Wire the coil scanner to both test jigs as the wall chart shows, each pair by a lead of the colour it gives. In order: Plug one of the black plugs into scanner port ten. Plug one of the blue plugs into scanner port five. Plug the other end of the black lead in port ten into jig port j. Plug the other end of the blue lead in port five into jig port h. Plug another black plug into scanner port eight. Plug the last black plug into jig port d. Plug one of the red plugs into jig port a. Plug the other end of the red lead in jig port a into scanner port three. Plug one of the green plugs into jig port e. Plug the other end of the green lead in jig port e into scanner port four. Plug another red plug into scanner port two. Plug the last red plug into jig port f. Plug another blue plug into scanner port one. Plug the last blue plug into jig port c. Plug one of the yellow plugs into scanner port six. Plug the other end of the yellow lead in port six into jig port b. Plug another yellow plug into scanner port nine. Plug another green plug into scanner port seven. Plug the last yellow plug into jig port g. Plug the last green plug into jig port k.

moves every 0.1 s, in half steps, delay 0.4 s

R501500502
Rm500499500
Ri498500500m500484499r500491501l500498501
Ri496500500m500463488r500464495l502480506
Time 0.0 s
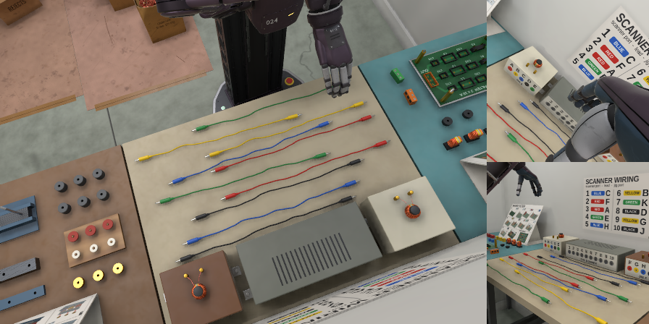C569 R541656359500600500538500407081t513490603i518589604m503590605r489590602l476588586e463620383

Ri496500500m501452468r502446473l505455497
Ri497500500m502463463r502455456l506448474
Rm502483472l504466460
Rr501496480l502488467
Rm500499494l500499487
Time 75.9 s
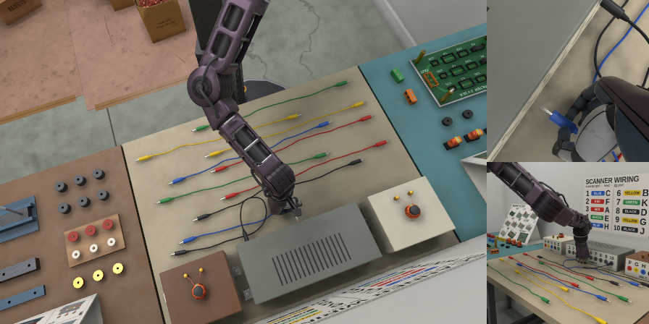C569 R522734302568573505429567478002t515528590i515548592m505537557r492535551l482534546e473666360

R505498496
R503500496
R503498496
R505498496
R505498496
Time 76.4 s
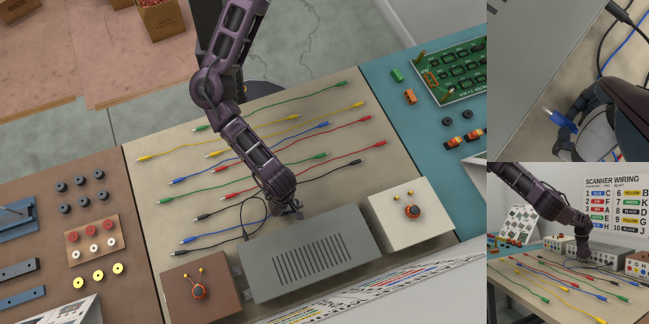C569 R523733301567574508429567479002t515528590i515548592m505537557r492535551l482534546e474665358

R505500497
R504500498
R503498496
R503498496
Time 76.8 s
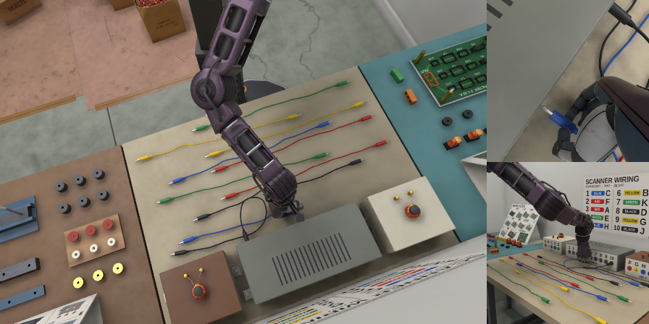C569 R523733300567574508429567478002t515528590i515548592m505537557r492535551l482534546e475665358

R503498496
R505500496
hold
R501498502t501503498i501496498r500500499
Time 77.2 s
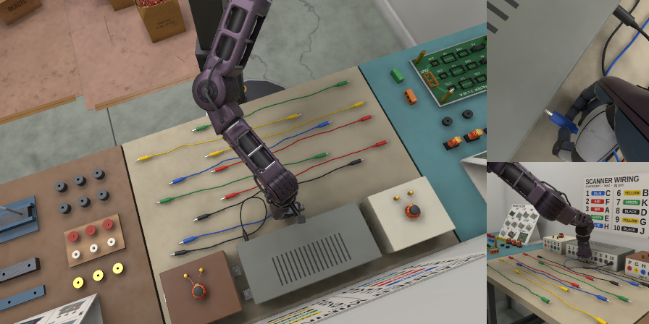C569 R524733299567574508429567478002t515528590i515548592m505537557r492535551l482534546e476665357

R502498504t501504498m500500499l500501499
Rr500500498
hold
Rm500501499
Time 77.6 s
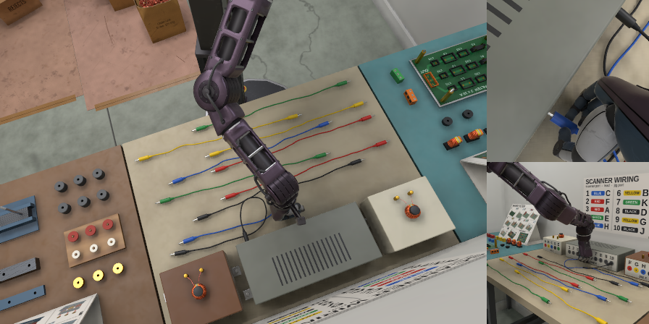C569 R524733298567574508429567479002t514528590i515549592m505537557r492535551l482534546e477665356

hold
Ri500496498
Rt501505498i501494498m500500499r500501499l500500499
Rt501506498m500500498
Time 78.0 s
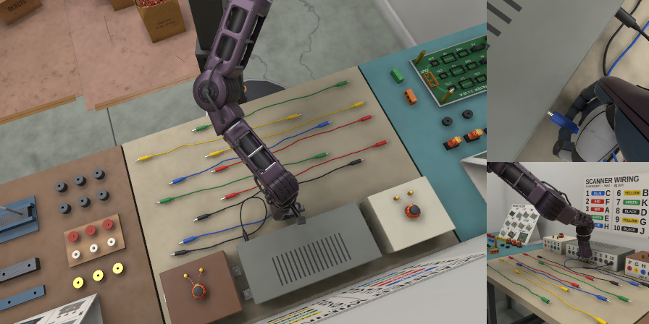C569 R524733298567574507429567478002t514528590i516548591m505537556r492535549l482535545e477665357

Rr500501498
Rl500501499
Ri500494497
hold
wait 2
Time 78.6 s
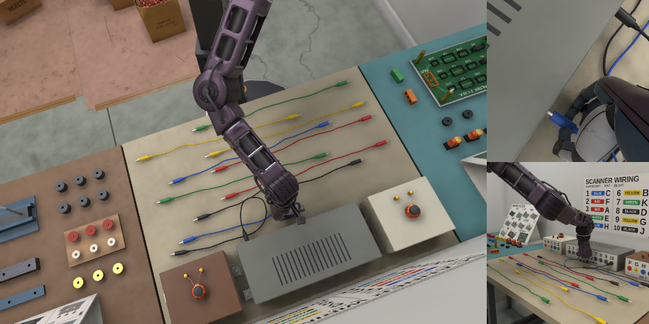C569 R524733298567574508429567479002t514528590i516548592m505538553r492536548l482535544e476665357

R502498499
R503500496
R504500494
R506498493i501494496
R507498492t502508497i502492496
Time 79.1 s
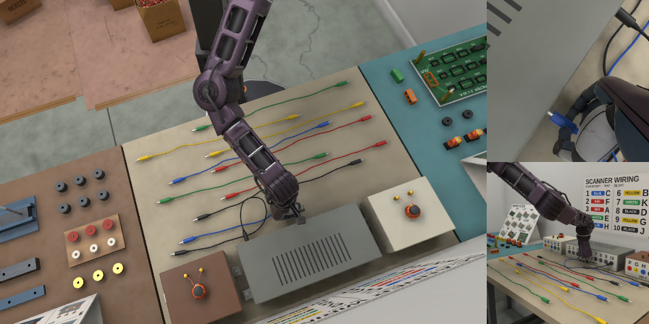C569 R524733298567574508429567478002t514528590i515548592m505538553r492536547l481535543e477665357

R507498492t502509496i502491495
R506498493t502510495i502490494
R507498492t503511494i502489493
R506498490t503512494i502488492
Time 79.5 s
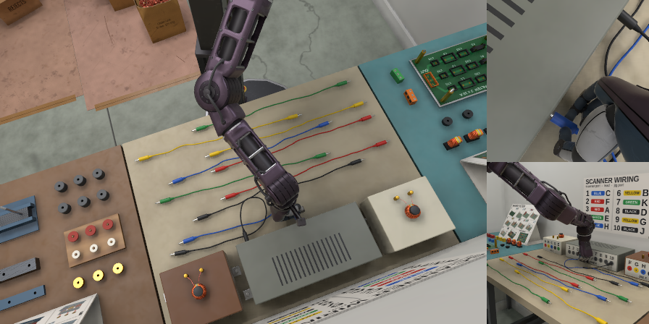C569 R524733297567574508429567478002t514528590i515548592m505538553r492536547l481535543e477665356

R506500490
R506498490
R507498488
R508498485
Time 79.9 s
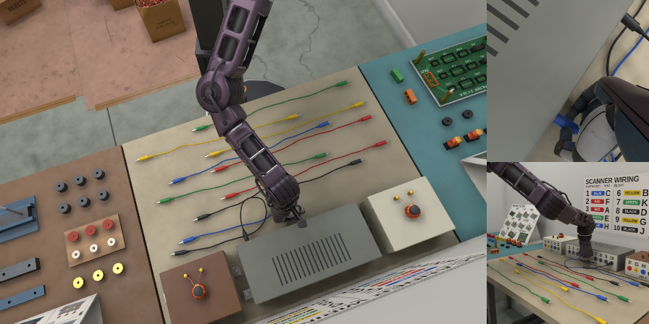C569 R524733296567574508429567479001t513529589i515548592m505538553r492536547l481535543e478665355

R508498485
hold
hold
R502500499
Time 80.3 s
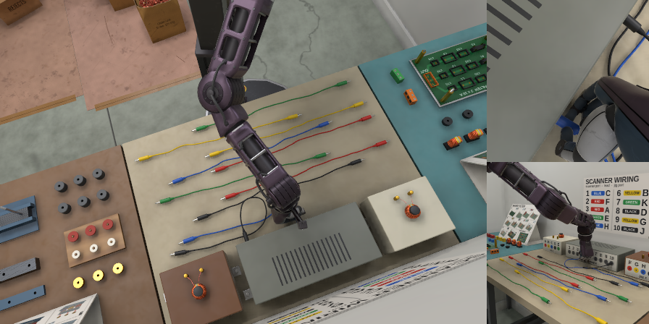C569 R525733296567574508429567479001t512529589i515547591m505538553r492536547l481535543e479665355

hold
R504500498t507512495
hold
hold
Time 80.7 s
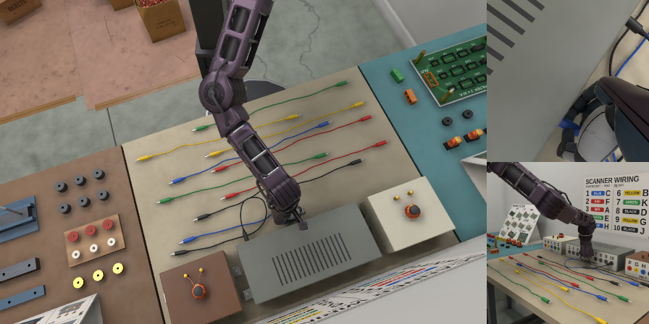C569 R525733295567574508429567479001t511529589i515547591m505538553r492536547l481535543e480665354

hold
R505498497t506515492i503487491
R507498497t506516492i503486491
R508498494
R508498489500498500500
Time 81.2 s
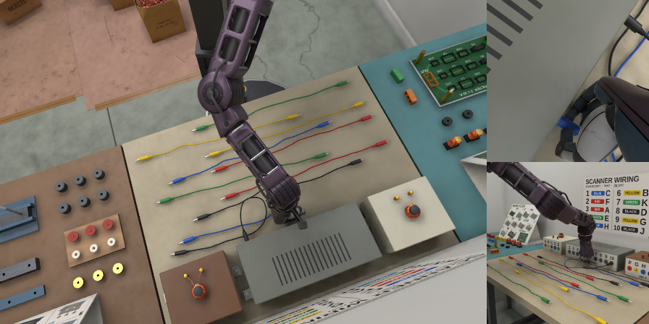C569 R525733296567574507429567479001t512529590i516547591m505538553r492536547l481535543e479665355

R509496487
R510498484
R509498487
R508498489
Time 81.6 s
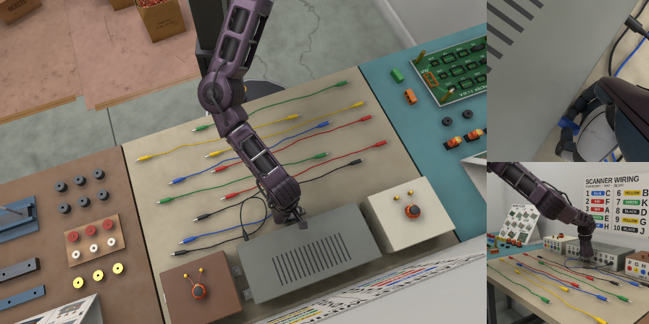C569 R525733295567574508429567479001t512529589i516547591m505538553r492536547l481535543e479665355

R508498489
hold
hold
R507498492t507516492
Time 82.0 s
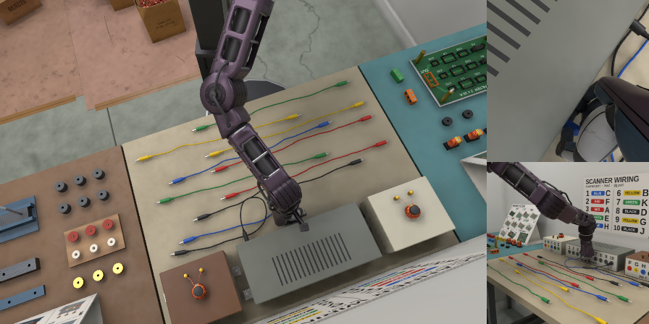C569 R525733294567574508429567479001t512529589i516547591m505538553r492536547l481535543e481665354

R506498495
R505498497
R504498500
R504498503
R502498504
hold
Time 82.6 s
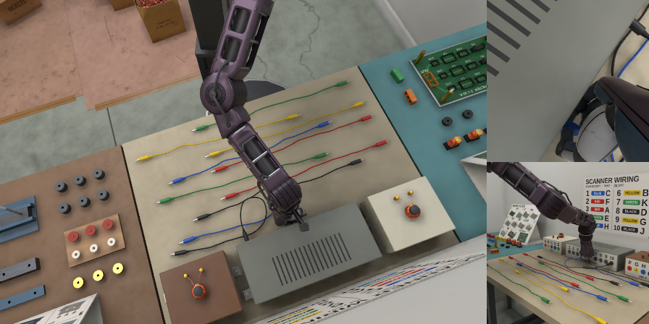C569 R525733294567574508429567478001t512529589i516547591m505538553r492536547l481535543e481665354

hold
R504498503
hold
R502498504
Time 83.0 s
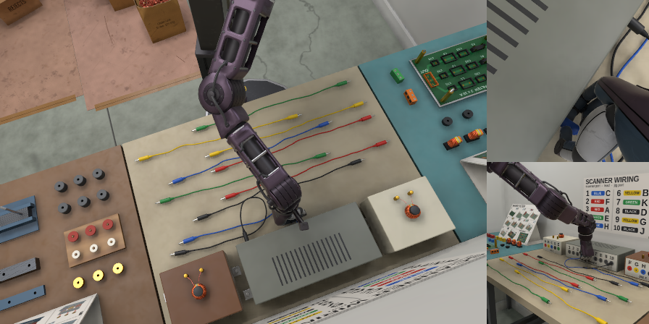C569 R525733295567574508429567478001t514529589i516547591m505538553r492536547l481535543e480665354

R501498506t505511495i502489493m500500499
Rt504506498i501493497
R501500506i501493496
hold
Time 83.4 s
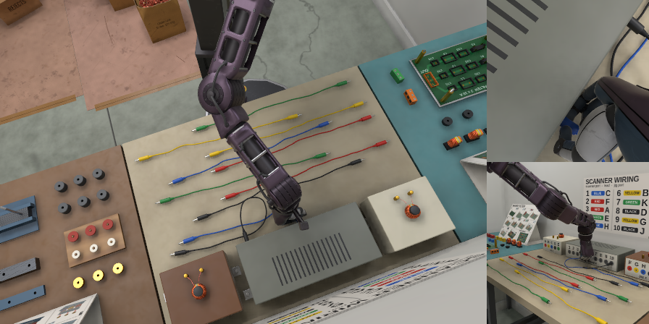C569 R525733295567574508429567478001t514529589i516547591m505538553r492536547l481535543e479665354

Rt503508497
Rt503510496i502491495
Rt503512495i502489494
Rt503513494i502488492
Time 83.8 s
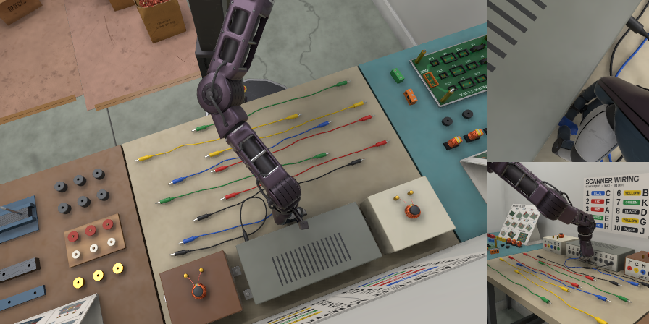C569 R525733295567574508429567478001t516528590i516548592m505538552r492536547l481535543e479665355

Rt502508497i500491495
Rt502507497i501492495
Rt502509496i502491494
Rt501505498i500495497
Rt500501500i499499500
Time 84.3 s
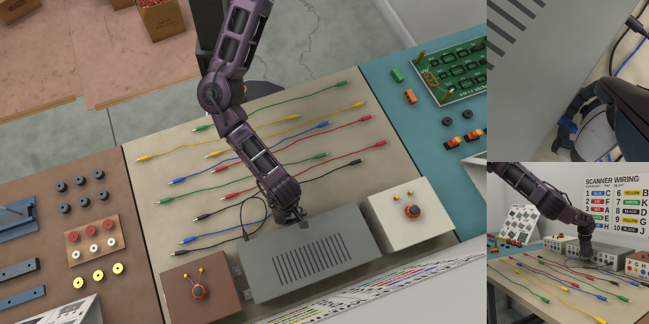C569 R525733296567574508429567478001t516529590i516548592m505538552r492536547l481535543e479665355

Rt499498500i497502500
Rt500496500i499504500
Rt500496500
hold
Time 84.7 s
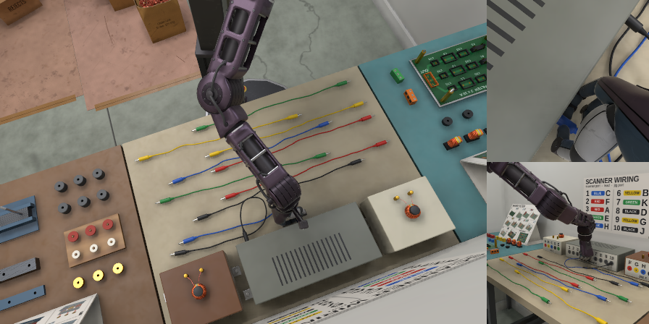C569 R525733296567574508429567478001t517529590i519548592m505538552r492536547l481535543e479665355

Rt499500500i499503500m500499503r500500501l500500501
Rm500498506r500498505l501497503
Rm500498506r500499504l500499503
Rt499500500m500500505l501498504
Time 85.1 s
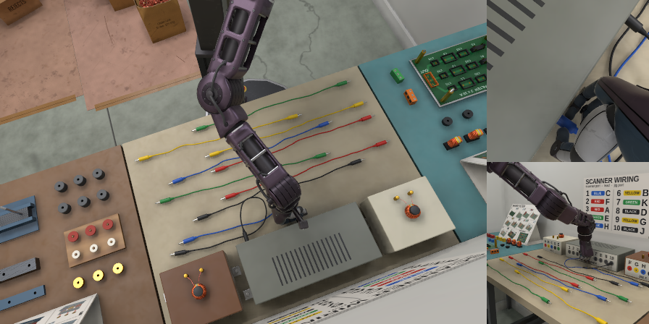C569 R525733296567574508429567478007t516525590i516551592m505538552r492536547l481535543e479665355

Rm500501505r500498503l500500503
Rr500498503
hold
R501496502r500501502l500499502
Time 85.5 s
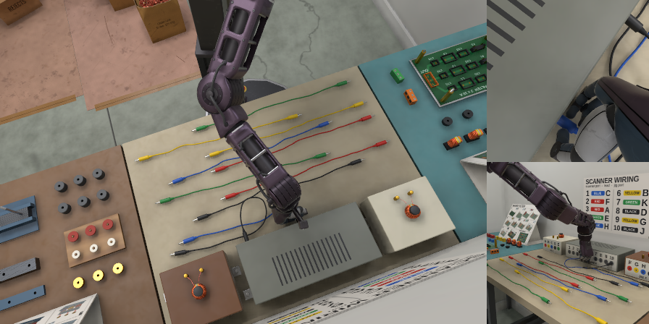C569 R525733296567574508429567478007t515525590i515554592m505536557r492535551l482533545e479665355

R495490503
R486482502e482482495
R474472506e468468493
R468464506498498501500
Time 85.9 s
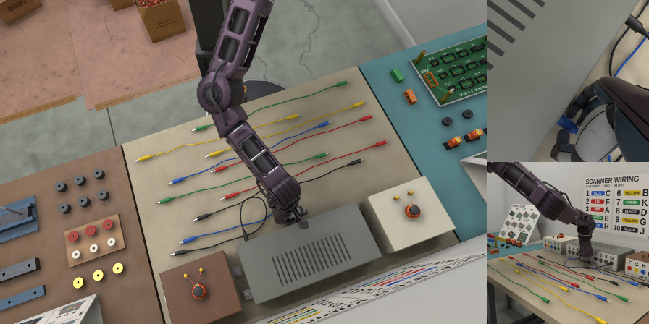C569 R525733296567574508429567478008t515525590i515554592m505536562r492533554l482533548e479665355

R468460511495488504500
R472462515493478508500
R480466518490470511500
R487472519488468512500
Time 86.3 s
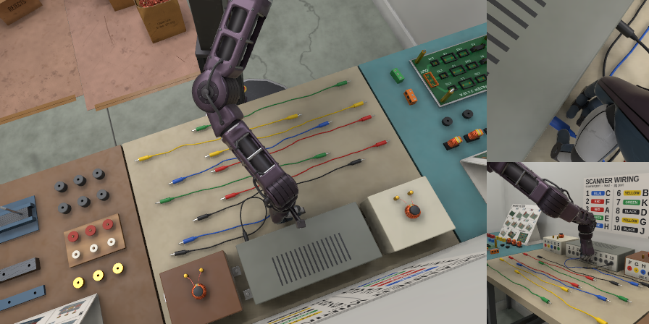C569 R522730296567574508429567478008t515525590i515554592m505537562r492534555l482532550e475662355

R492478519488468512500
R493480519489468510500
R492480519489470510500e480488509
R492478519490470511500
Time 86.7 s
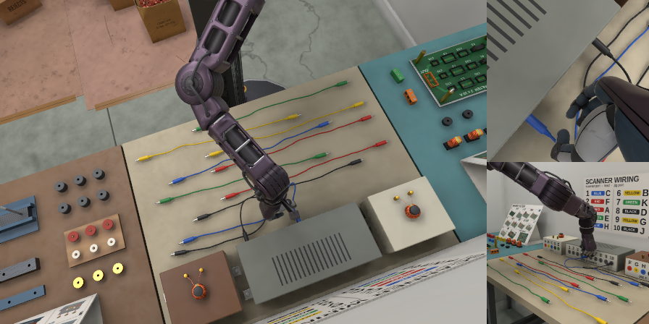C569 R516723298562577512429562467008t515525590i515554592m505537562r492534555l482532550e467656356

R492480519488468512500
R495482518488468512500
R495486513488468512500e486492509
R498490510489468510500
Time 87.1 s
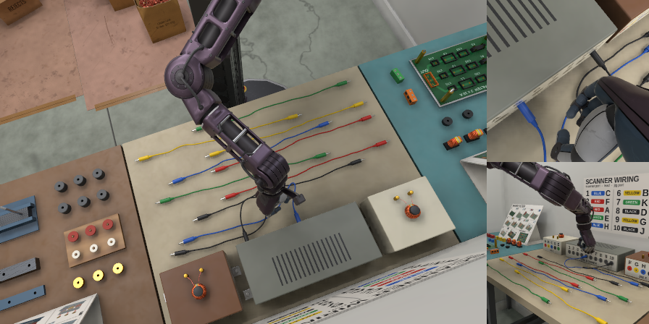C569 R514719302553583518434554447008t515525590i515554592m505537562r492534555l482532550e463652357

R500496504489468510500e495506509
R499498503488468512500e498510510
R501498502488470512500
R502496504488470512500e498508510
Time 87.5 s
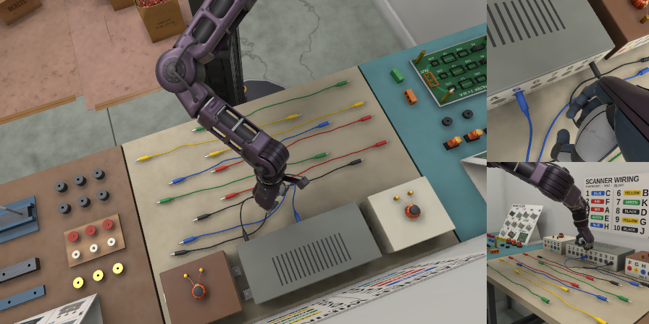C569 R512716305542588522443544431008t515525590i515554592m505537562r492534555l482532550e459649359

R502498504487468510500e498514514
R502498504489468510500e500520518
R500498504490470511500e500520518
R500496504488470512500e500520518
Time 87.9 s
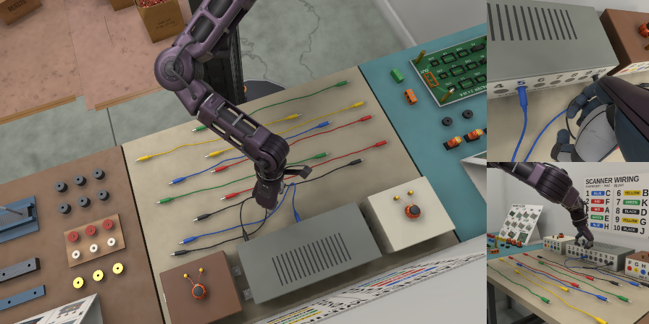C569 R512716306531592523457535417008t515525590i515554592m505537562r492534555l482532550e458650361

R500498504488468512500e499520521
R499498503487468510500e499518521
R500498504487468510500e499518521
R500498504488468512500e499518521
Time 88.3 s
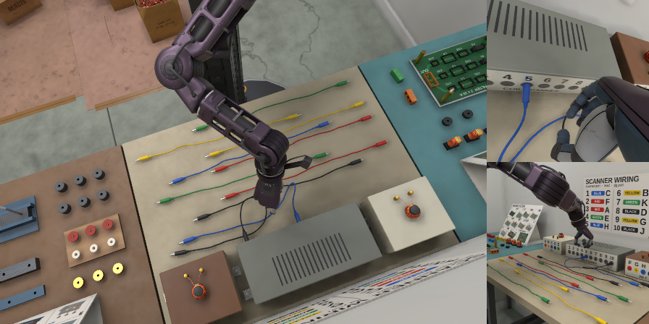C569 R511715306519596521473526407008t515525590i515554592m505537562r492534555l482532550e458653364

R500498504488470512500e500518520
R502498504488470512500e501518522
R500498504487468510500e499516522
R500498504489468510500e499516522
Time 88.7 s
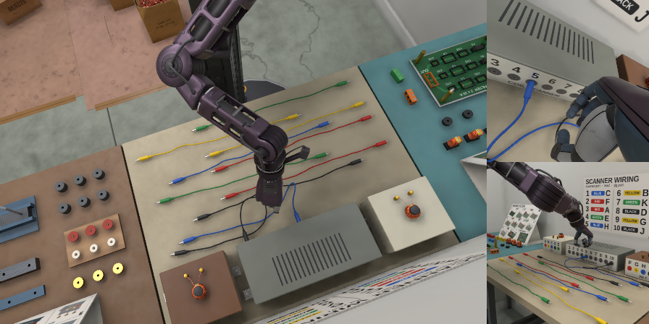C569 R511715306508598516492516402008t515525590i515554592m505537562r492534555l482532550e457657368

R498498505490468511500e499514522
R500498504488470512500e501514522
R500498504489472510500e500512520
R500500504491476509500
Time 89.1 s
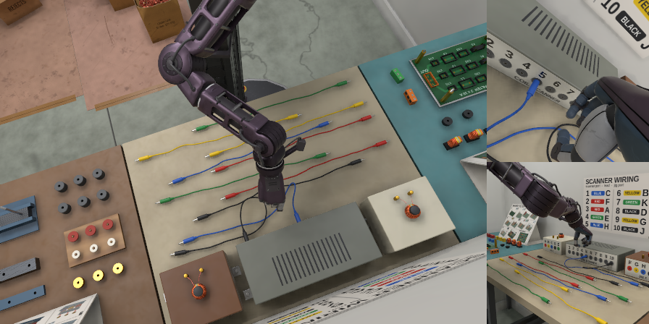C569 R510715307498600508512508401008t515525590i515554592m505537562r492534555l482532550e457660372

R500500504493480508500e495502509
R500498504493482508500e497502508
R500498504495486504500
R502498504496490502500e502508510
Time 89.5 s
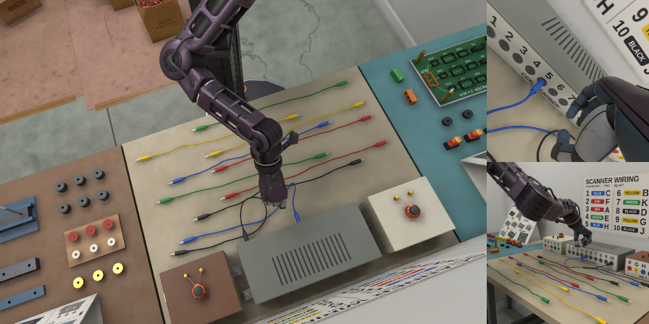C569 R509715307490599499532503405008t515525590i515554592m505537562r492534555l482532550e457663377

hold
hold
hold
B497498498
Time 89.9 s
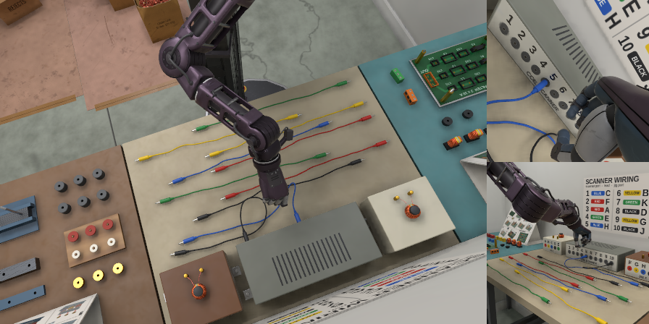C569 R509715308486599493543500410008t515525590i515554592m505537562r492534555l482532550e456663378

B489491493
B477481485
R495502498500500500500 B466471478
B458465473
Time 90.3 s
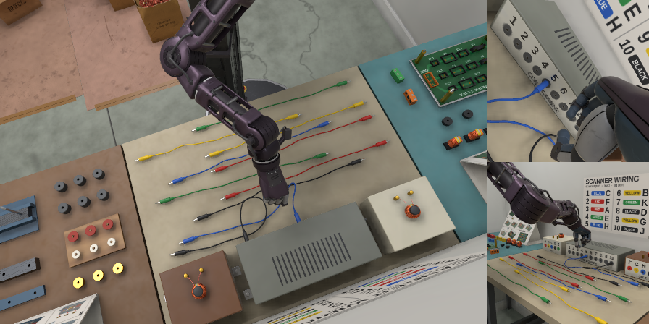C569 R509715308486599492545500411008t515525590i515554592m505537562r492534555l482532550e456664380

B454462470
B454462470
B458465473
B466471478
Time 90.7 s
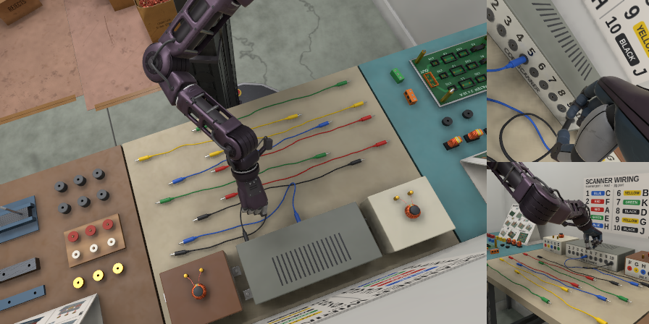C569 R492715300485599493541500409008t515525590i515554592m505537562r492534555l482532550e445664375

B476480485
B489491493
hold
hold
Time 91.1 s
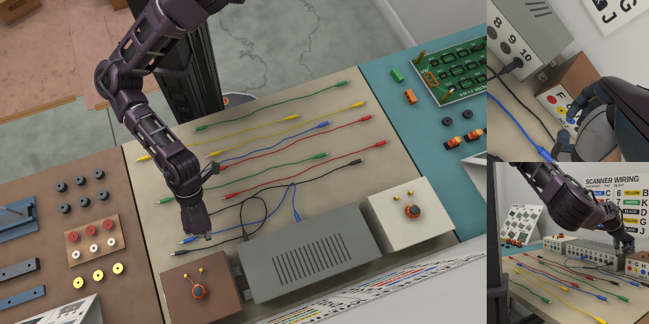C569 R459715287485599494533500406008t515525590i515554592m505537562r492534555l482532550e420664366

hold
hold
hold
hold
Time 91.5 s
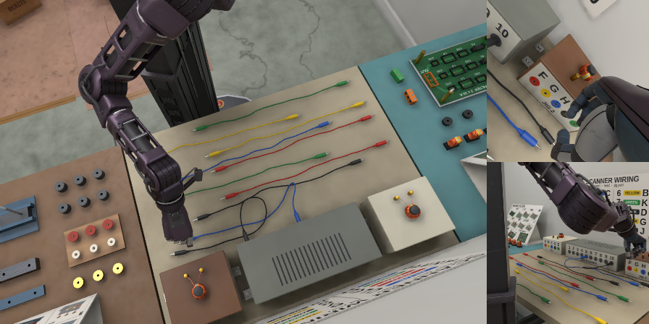C569 R452715285484599495531500405008t515525590i515554592m505537562r492534555l482532550e411664364

hold
hold
hold
hold
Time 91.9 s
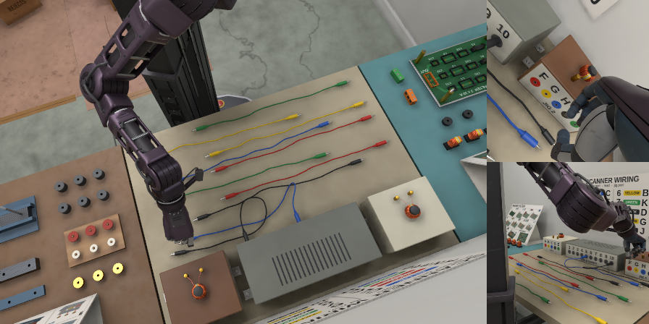C569 R452715285485599495531500405008t515525590i515554592m505537562r492534555l482532550e411664364

R503502501499500503500t500499500i499501500
R503506501497500508500
R503512501495500513500
R503518501493500519500
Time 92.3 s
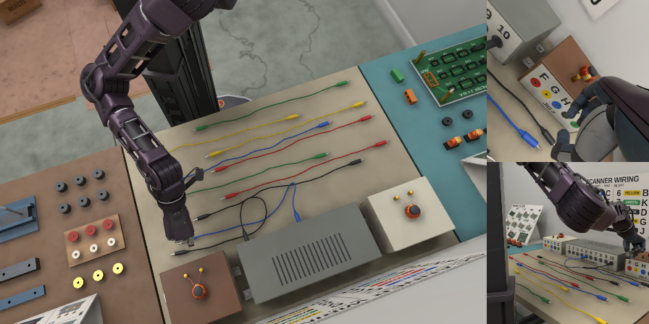C569 R452715285484599495531500405008t515525590i515554592m505537562r492534555l482532550e411664364

R503526501492500526500
R503530501490500531500
R503532501489500532500
R504532500489500532500
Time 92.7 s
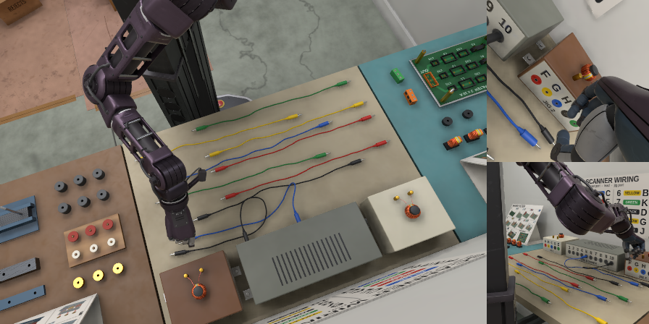C569 R452716285479597493531500405009t515524590i514555592m505537562r492534555l482532550e412665364

R504532500489500532500
R504534498490500531500
R502536499491500528500
R500538500492500526500
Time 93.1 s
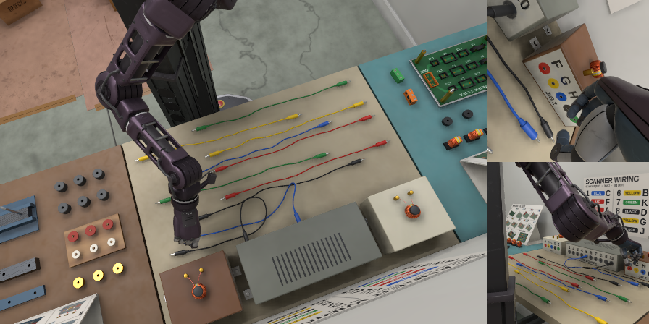C569 R452722284461591486532499405009t515524590i514555592m505537562r492534555l482532550e417671364

R498536501492500521500
R498532501494500516500
R501524502495500513500
R503518501
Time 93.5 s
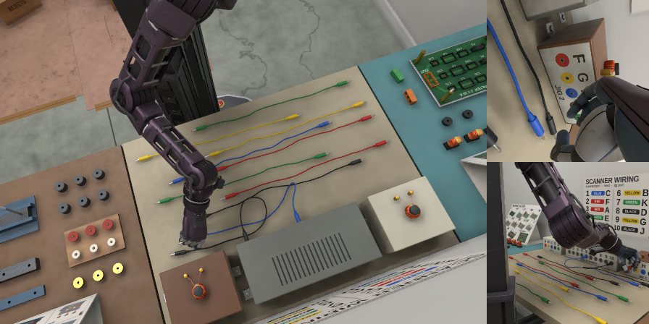C569 R451729284444580481532500405009t515524590i514555592m505537562r492534555l482532550e423676364

R503510501498500505500
hold
hold
hold
